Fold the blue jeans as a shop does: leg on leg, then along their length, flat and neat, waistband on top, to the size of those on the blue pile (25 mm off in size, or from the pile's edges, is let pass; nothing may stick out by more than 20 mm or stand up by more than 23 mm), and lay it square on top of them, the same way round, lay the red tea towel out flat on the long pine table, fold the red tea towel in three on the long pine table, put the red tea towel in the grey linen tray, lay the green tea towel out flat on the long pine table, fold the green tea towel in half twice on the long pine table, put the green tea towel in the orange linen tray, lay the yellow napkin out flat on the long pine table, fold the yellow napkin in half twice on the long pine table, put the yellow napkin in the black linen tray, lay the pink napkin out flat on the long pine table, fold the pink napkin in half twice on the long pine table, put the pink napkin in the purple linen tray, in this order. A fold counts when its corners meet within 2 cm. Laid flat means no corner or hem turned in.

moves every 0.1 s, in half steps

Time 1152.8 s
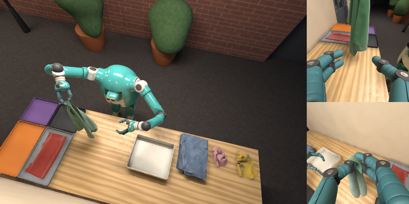C561 R373752384525553419404500471000t500495646i512502647m488503646e317772468 L453820370410541513514501599060t500539646i512462647m488462646e540845408

hold
hold
hold
R502498500500504498500
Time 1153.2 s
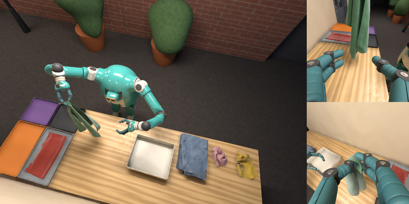C561 R372752384525552418404500471000t500495646i512502647m488503646e317772468 L453820370410541513514501599060t500539646i512462647m488462646e540845408

R502498500501506496500
R502498501502510491500
R504496501501514489500
R506494500501516487500
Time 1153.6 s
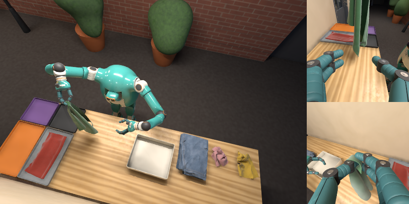C561 R373751384521552417402507479000t500495646i512502647m488503646e318771467 L453820370410541513514501599060t500539646i512462647m488462646e540845408

R508494500502518483500
R508496500502520483500
R506496500502520483500e511484503
R506496498504520483500
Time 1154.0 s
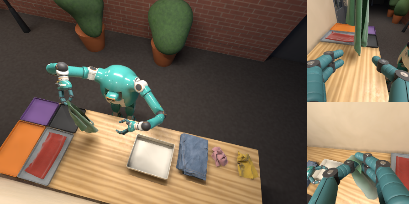C561 R375750384515551415402519494000t500496646i512502647m488503646e319769468 L453820370410541513514501599060t500539646i512462647m488462646e540845408

R506494499504520483500
R506496498502522483500
R506496499502522483500
R506498500502520483500
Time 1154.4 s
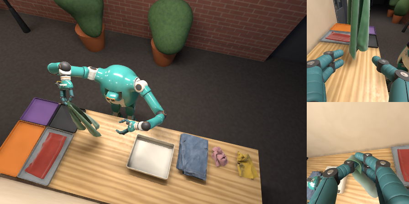C561 R376749384508551414406532510000t500496646i512502647m488503646e322766467 L453820370410541513514501599060t500539646i512462647m488462646e540845408

R506496500502520483500
R506496499502520483500
R506496498502520483500
R506496498502520483500
